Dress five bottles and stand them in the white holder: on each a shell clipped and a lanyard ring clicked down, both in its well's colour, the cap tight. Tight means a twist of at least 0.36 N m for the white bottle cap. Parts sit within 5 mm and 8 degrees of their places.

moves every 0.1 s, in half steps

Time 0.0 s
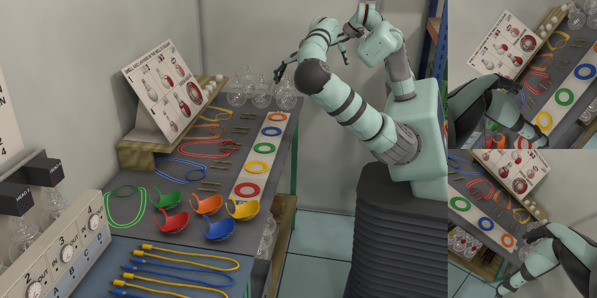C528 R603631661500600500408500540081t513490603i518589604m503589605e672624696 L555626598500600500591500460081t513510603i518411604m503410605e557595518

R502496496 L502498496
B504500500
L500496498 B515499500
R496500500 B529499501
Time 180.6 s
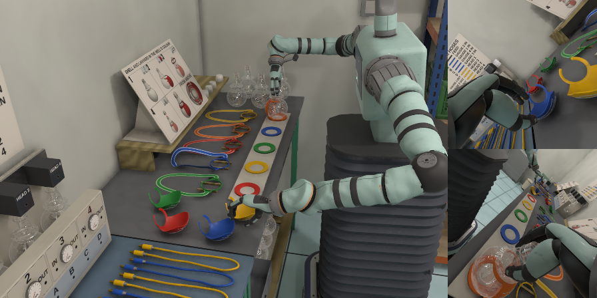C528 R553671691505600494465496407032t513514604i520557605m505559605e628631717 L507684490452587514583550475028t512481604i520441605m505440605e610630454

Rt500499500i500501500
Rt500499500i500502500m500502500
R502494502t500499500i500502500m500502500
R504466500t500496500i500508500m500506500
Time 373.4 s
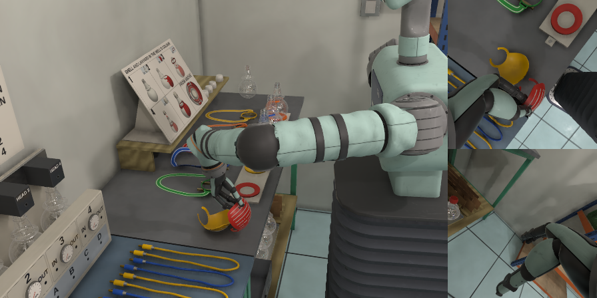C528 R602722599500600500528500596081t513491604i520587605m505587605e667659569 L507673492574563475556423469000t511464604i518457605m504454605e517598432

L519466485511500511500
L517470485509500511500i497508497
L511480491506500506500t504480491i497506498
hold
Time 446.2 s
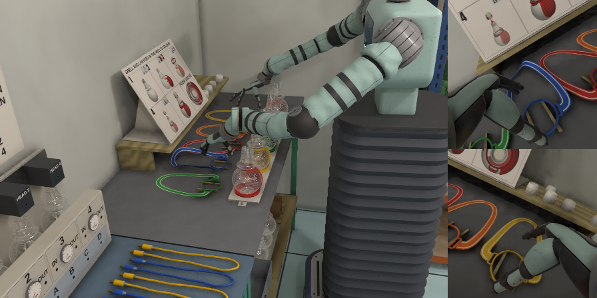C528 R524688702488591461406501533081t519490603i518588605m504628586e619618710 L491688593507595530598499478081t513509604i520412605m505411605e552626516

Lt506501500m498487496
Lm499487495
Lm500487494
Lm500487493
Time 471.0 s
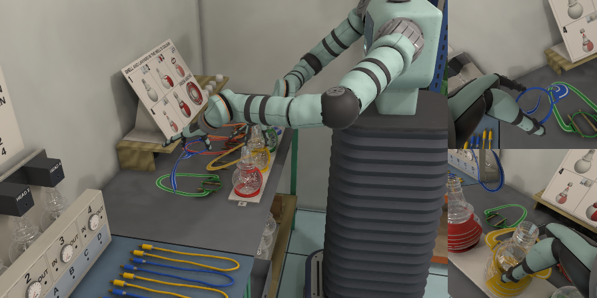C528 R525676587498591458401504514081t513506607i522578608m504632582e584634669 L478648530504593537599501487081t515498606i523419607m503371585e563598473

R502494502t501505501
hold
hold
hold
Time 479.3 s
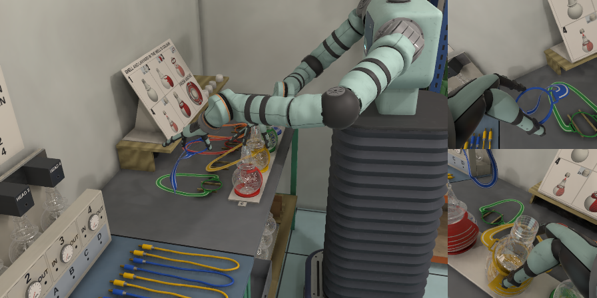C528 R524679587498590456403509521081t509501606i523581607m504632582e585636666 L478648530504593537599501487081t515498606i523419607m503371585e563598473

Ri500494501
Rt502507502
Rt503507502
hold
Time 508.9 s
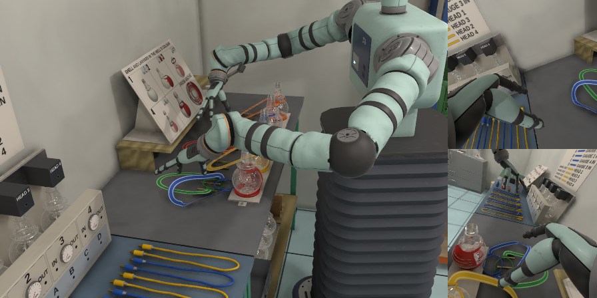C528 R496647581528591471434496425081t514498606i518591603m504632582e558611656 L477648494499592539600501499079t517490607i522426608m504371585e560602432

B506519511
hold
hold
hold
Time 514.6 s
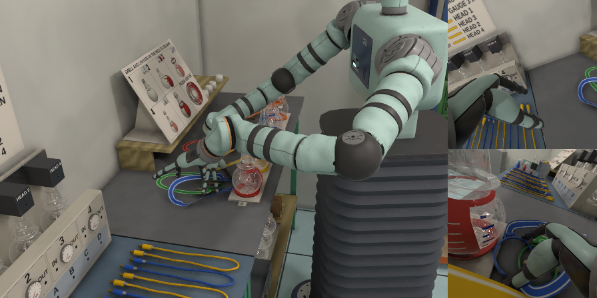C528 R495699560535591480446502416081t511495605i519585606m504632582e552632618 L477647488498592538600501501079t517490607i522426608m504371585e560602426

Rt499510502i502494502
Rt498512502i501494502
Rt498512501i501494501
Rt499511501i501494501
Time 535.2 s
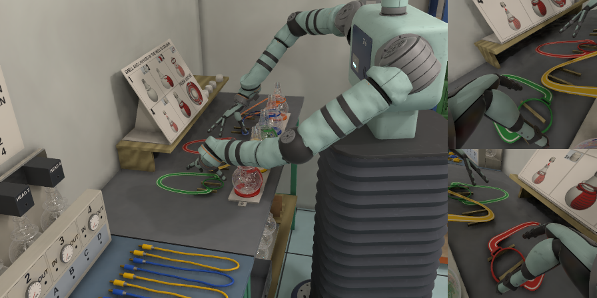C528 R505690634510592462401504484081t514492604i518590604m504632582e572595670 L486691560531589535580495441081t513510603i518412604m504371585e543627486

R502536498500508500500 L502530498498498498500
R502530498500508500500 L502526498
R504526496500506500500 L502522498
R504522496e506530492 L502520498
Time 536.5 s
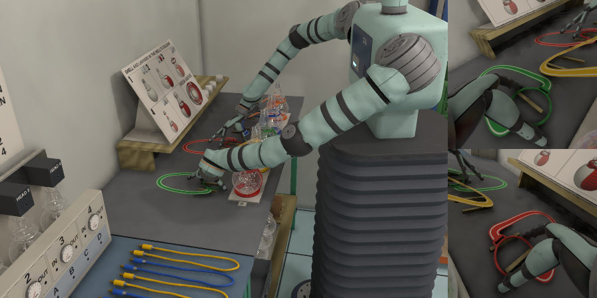C528 R505700633508592462401505489081t514492604i518591604m504632582e573606667 L486700560531589534581494441081t513510603i518410604m504371585e546628496

L502498498i499499499
Li499501500
Li499502501
hold
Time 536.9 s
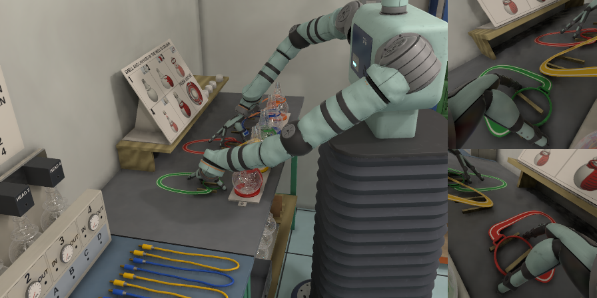C528 R505700633508592462401505489081t514492604i518591604m504632582e573606667 L486700560531589534581494441081t513510603i518410604m504371585e546627496

Li499503501
hold
Li498503501
hold
Lt498500500i499503501
Lt497491502i500501500
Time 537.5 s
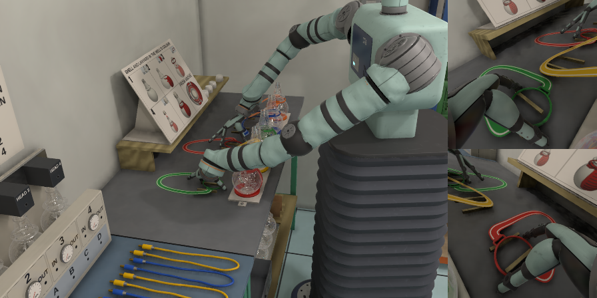C528 R505700633508592462401505489081t514492604i518591604m504632582e573606667 L486700560531589534581495441081t512510603i517411604m504371585e545628496

Lt495488503i501500500
hold
L504498498t498489502i501506502
Lt498488502
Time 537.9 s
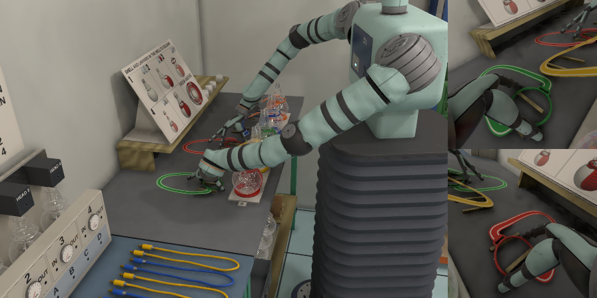C528 R505700633508592462401505489081t514492604i518591604m504632582e573606667 L486700560531589534581494441081t510503605i519411604m504371585e545627496

hold
Lt497492501i500501500
Lt497495501i500498500
Lt497497500i500496499
Lt496498500
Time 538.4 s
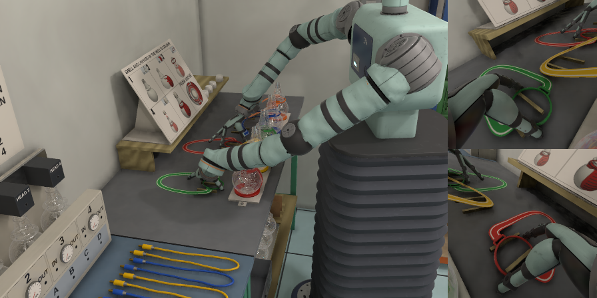C528 R505700633508592462401505489081t514492604i518591604m504632582e573606667 L486700560532589534581494441081t510499606i519413605m504371585e545627497

Lt496491501i500504501
Lt496491501
Lt501505499i499498499
Lt504502500i499506502
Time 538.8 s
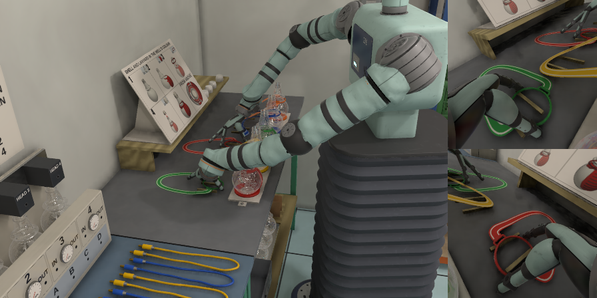C528 R505700633508592462401505489081t514492604i518591604m504632582e573606667 L486700560532589534581494441081t509499606i519415605m504371585e545627497

Li501506502
Lt505501500i503506502
Lt500500499i500504501
Lt495499500
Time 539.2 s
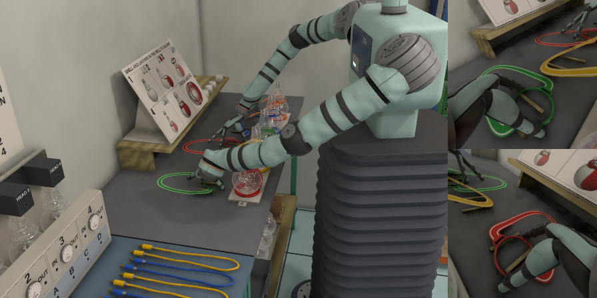C528 R505700633508592462401505489081t514492604i518591604m504632582e573606667 L485700560531589534581494442081t514501605i521417606m504371585e545627496

hold
Lt494499500i499502501
Lt496499500i500502501
Li500503501
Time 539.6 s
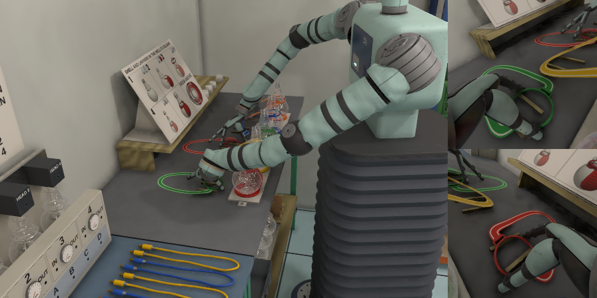C528 R505700633508592462401505489081t514492604i518591604m504632582e573606667 L486700560531589534581494442081t510502605i520418607m504371585e545627496

Lt497499500
hold
hold
Rt497499499
Rt496507501i500494502
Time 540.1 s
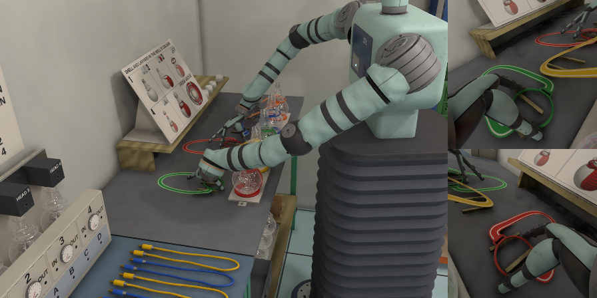C528 R505700633508592462401505489081t512492604i518590604m504632582e573606667 L485700560531589534581494442081t510502605i521419607m504371585e545627496

Rt495511502i502494502 L504500496500500500500
Rt500510503i503494502
Rt503509503i503494502
Rt503510502i502494502
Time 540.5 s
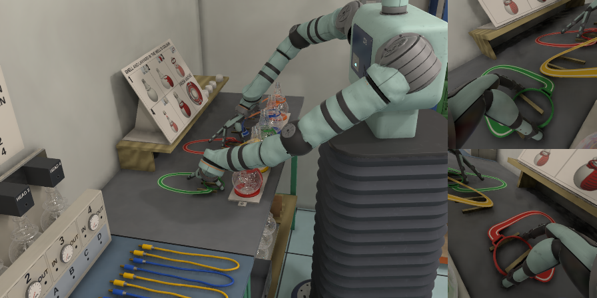C528 R505700633508592462401505489081t511500606i521583606m504632582e573606667 L485700560531589535581494442081t510502605i521419607m504371585e545627496

Rt501511502i502493502
Rt497513501
Rt495513501
Rt495513501
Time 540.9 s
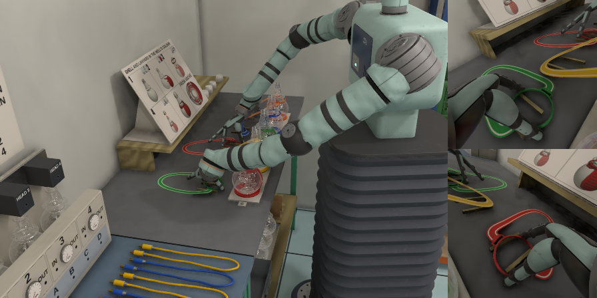C528 R505700633508592462401505489081t508503606i524582606m504632582e573606667 L485700560531589535581494442081t510502605i521419607m504371585e545627496

Rt499511501
hold
hold
L504498498
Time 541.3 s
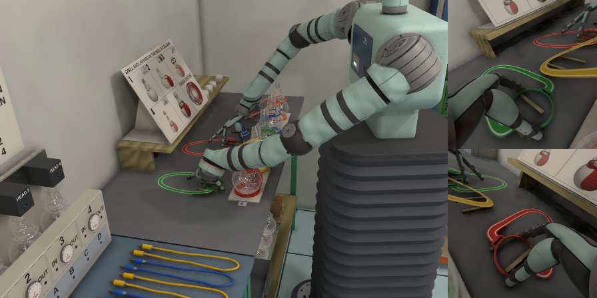C528 R505699633509592462401505489081t507503606i524583606m504632582e573606667 L486700560531589534581494442081t510502605i521419607m504371585e545627497

hold
Lt498500500
Li500503501
Lt497500500i500504501
hold
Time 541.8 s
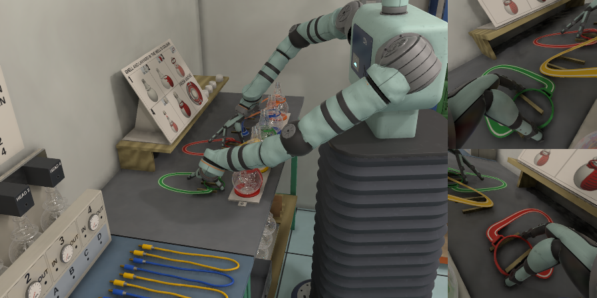C528 R505699633509592462401505489081t507503606i524582606m504632582e573606667 L486700560531589534581494442081t509502605i521420607m504371585e545627496

Lt496499500
Lt503502500i497497499
hold
hold
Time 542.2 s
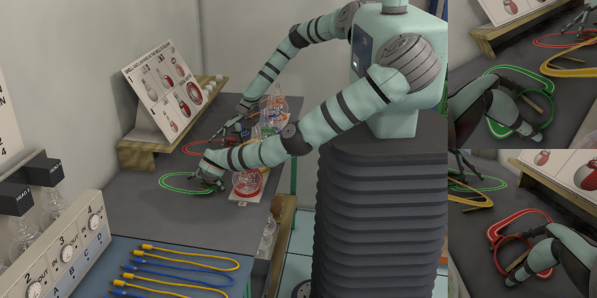C528 R505699633509592462401505489081t507503606i524582606m504632582e573606667 L486700560531589534581494442081t510504605i520420607m504371585e545628496

L502496498t500501500
Lt497500500
hold
hold
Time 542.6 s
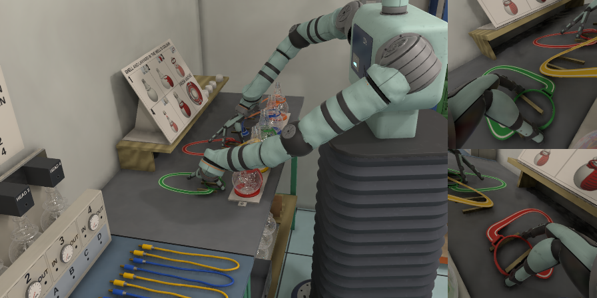C528 R505699633509592462401505489081t507503606i524582606m504632582e573606667 L486700560531589534581494441081t509504605i519420607m504371585e545628496

Lt499500500
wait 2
L502496496
L502494496
L502494498
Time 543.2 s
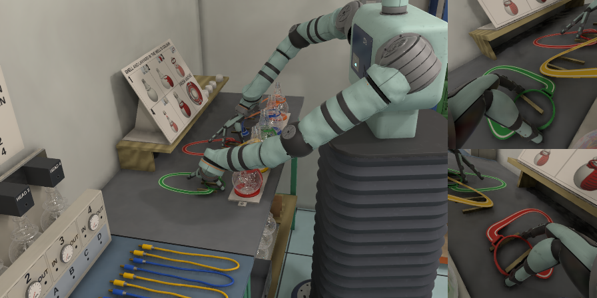C528 R505699633509592462401505489081t507503606i524582606m504632582e573606667 L486699560531589534581494442081t508505605i519420607m504371585e545628495

Li498498499
hold
Li498497499
hold
Li498497499
Lt504502500i500497500
Lt502502500
Lt501488502i501497499
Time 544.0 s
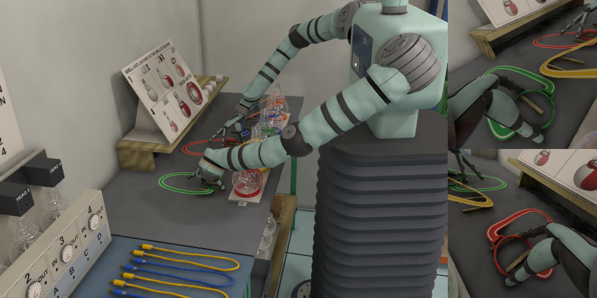C528 R505699633509592462401505489081t507503606i524582606m504632582e573606667 L486699560531589534581494441081t511506605i517418606m504371585e545628495

Lt498488502i501497499
Lt498489502i501504501
Lt499490501i502506501
Lt503502500i503506502
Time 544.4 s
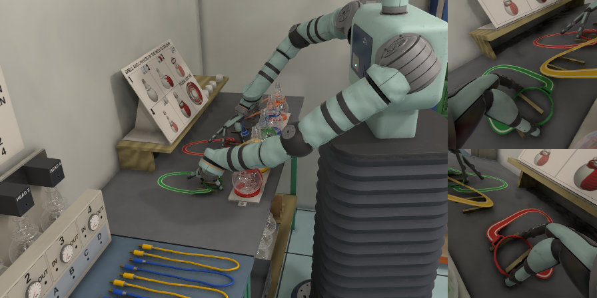C528 R505699633509592462401505489081t507503606i524582606m504632582e573606667 L486699560531589534581494442081t509496606i519417606m504371585e545628495

Lt504502500i502507501
Li502507501
Li502505501
Lt497496500i502502501
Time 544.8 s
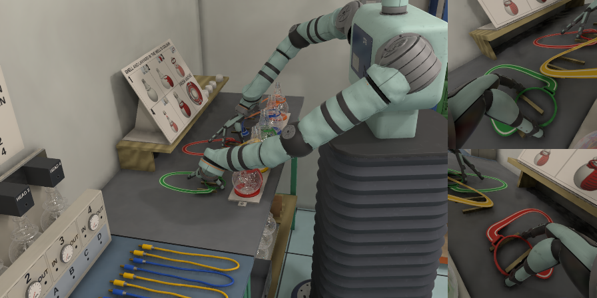C528 R505699633509592462401505489081t507503606i524582606m504632582e573606667 L486699560531589534581494442081t512500606i522422607m504371585e545628495

Lt494495500
Lt494496500
hold
hold
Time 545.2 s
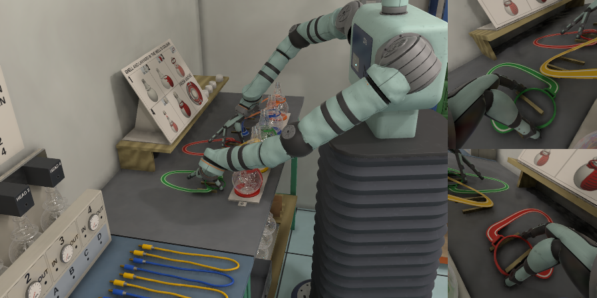C528 R505699633509592462401505489081t507503606i524582606m504632582e573606667 L486699560531589534581494442081t507499606i524421607m504371585e545628495

L498496498
L494496500
L494496500
L494496500
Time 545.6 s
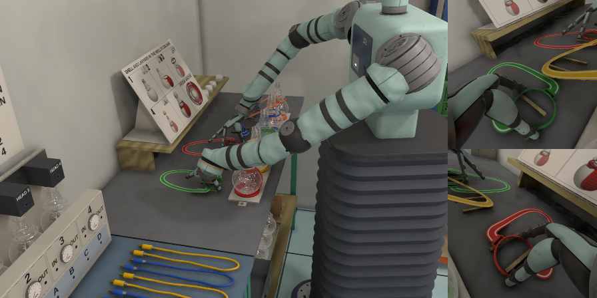C528 R505699633509592462401505489081t507503606i524582606m504632582e573606667 L484699560531589534581494442081t506499605i524421607m504371585e545626498

hold
hold
hold
Lt504508499i498499500
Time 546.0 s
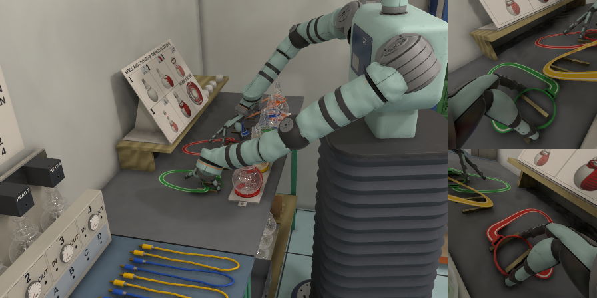C528 R505699633509592462401505489081t507503606i524582606m504632582e573606667 L484699561531589534581494442081t506499605i524421607m504371585e544625500

Lt504510498i497500500
Lt504511498i497501500
Lt504507498i498497499
Lt505503500i498494499
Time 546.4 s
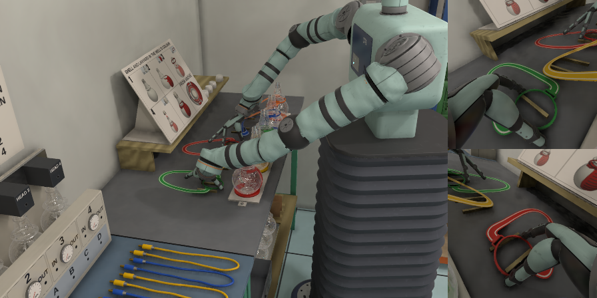C528 R505699633509592462401505489081t507503606i524582606m504632582e573606667 L484699561531589534581494442081t511510603i520420607m504371585e544625500

Lt503501500
Li498495499
Li499496499
Li499496499
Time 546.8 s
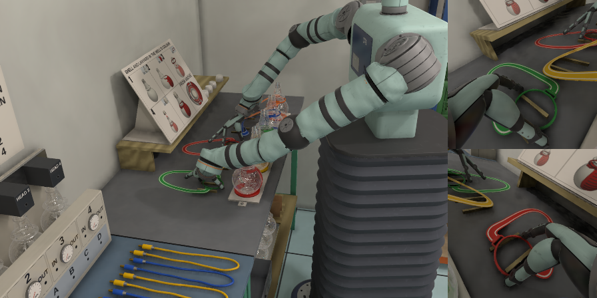C528 R505699633509592462401505489081t507503606i524582606m504632582e573606667 L484699561531589534581494442081t513510603i518414605m504371585e544625500

Li499496499
hold
hold
L508498501502502502500
L514500501502504502500
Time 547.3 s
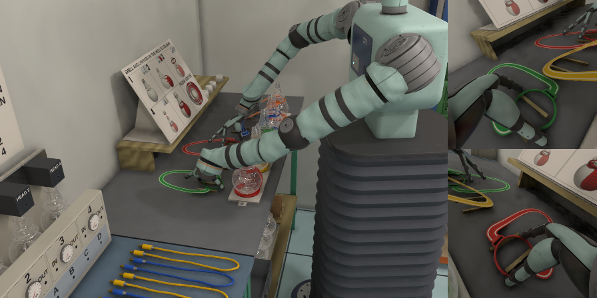C528 R505699633509592462401505489081t507503606i524582606m504632582e573606667 L484699561531589535581495441081t513510603i518412605m504371585e545626500

L512498501
L508498499
hold
L504496498
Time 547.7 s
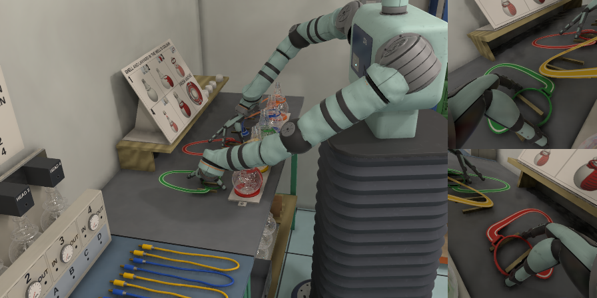C528 R505699633509592462401505489081t507503606i524582606m504632582e573606667 L485700561531589534580495440081t513510603i518412605m504371585e545627498

Li500498499
hold
hold
Lt497500500i501497499
Lt497491502i501504501
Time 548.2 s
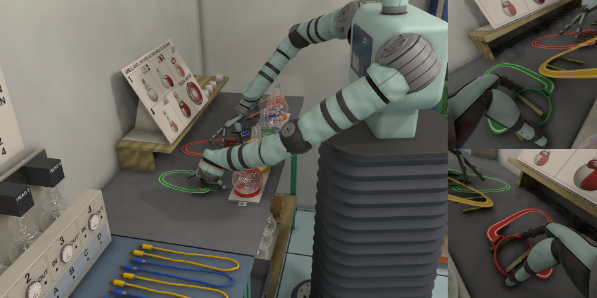C528 R505699633509592462401505489081t507503606i524582606m504632582e573606667 L485700561531589535580495440081t512510603i518413605m504371585e545627498

Lt495488503i503506502
Li503506502
Lt498489502i502506502
Lt498488502i502507502
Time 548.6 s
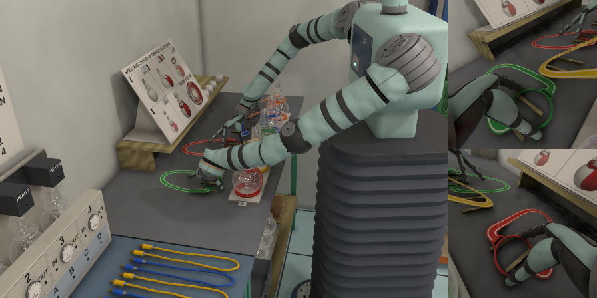C528 R505699633509592462401505489081t507503606i524582606m504632582e573606667 L486700561531589534580495440081t509501606i521420607m504371585e545627498

hold
Lt499489501i501507501
Li500506501
Lt500490502
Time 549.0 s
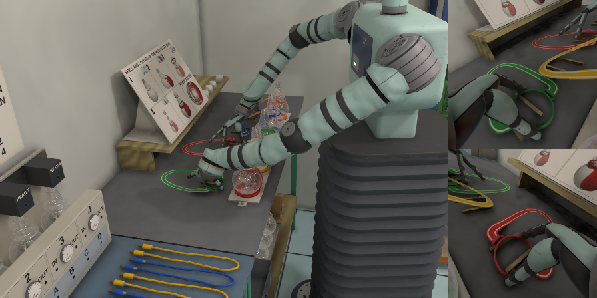C528 R505699633509592462401505489081t507503606i524582606m504632582e573606667 L485700561531589534580495440081t508501605i523422607m504371585e545627498

Lt502491502i499504501
Lt503491502
hold
R502494498 L502494498
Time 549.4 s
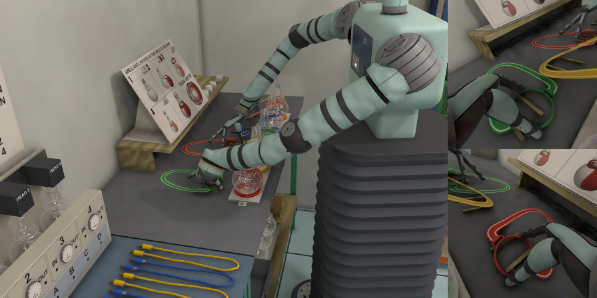C528 R505699633509592462401505489081t507503606i524582606m504632582e573606667 L485700561531589534580495440081t510500606i523421607m504371585e545627498

R500490498 L502490496
R500486498 L500486494
R502484498 L499484490
R502480498 L497482488
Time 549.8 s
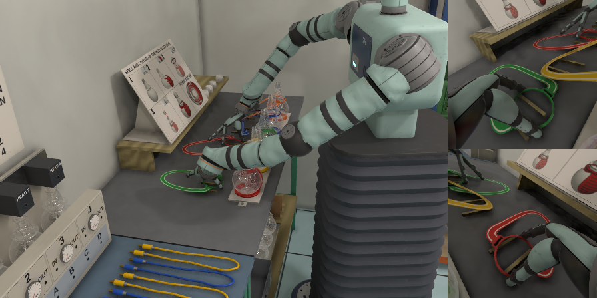C528 R505697634508592462401505489081t506504606i524583606m504632582e573604668 L485697560531589534580495440081t510500606i523421607m504371585e545627495

R502478498 L497478488
R502478498 L495476486
R500474498 L497474488
R502472498e504486506 L497472490
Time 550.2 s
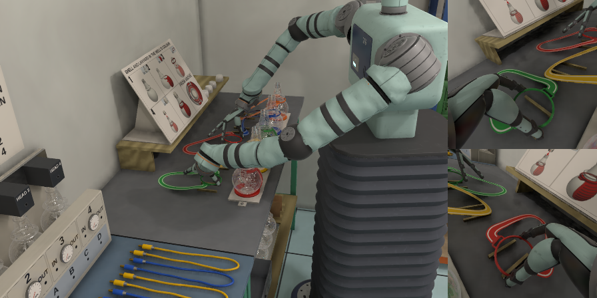C528 R505692634508592462401504489081t506504606i524583606m504632582e573599669 L483693558531589534580495440081t510500606i523421607m504371585e544627490

R502470498 L499470490
R502470498 L499468492e490490475
R502470498 L498470494e489488479
R502480496 L500480496e495494492
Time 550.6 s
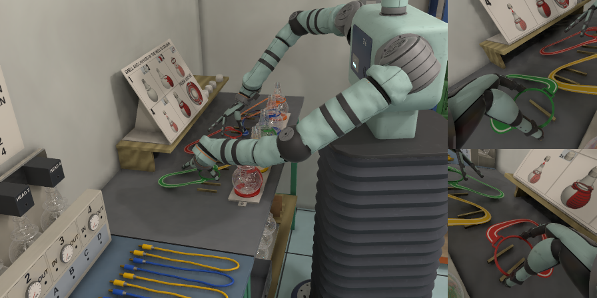C528 R505687634508592462401504489081t506504606i524583606m504632582e573594671 L482687556531589534580495440081t510500606i523421607m504371585e542625484

L502490498e500498500
Le500498504
hold
hold
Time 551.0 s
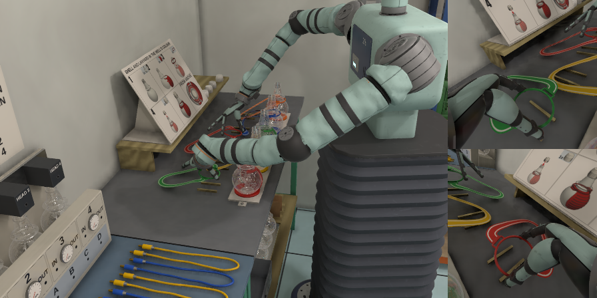C528 R505687634508592462401505489081t506504606i524583606m504632582e573594671 L482687557531589534580495440081t510500606i523421607m504371585e542625484

R502476496 L502486494
R502456494 L501476492
R504446492 L501472490
R504440492 L501470492
